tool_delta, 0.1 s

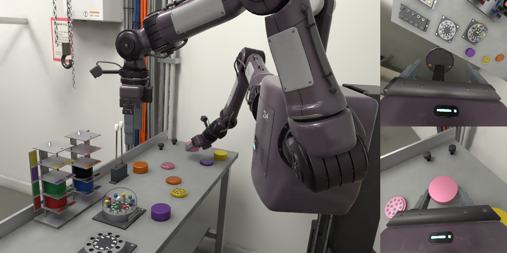R 47 561 1511, -49 64 59, 77 0 64, 66. L -124 253 769, 0 100 0, 1 0 100, 110. Base. Camera 1424, 2 29 96, 100 -6 0

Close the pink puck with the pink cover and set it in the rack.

R492456491519500484490 L500500500 B500500500
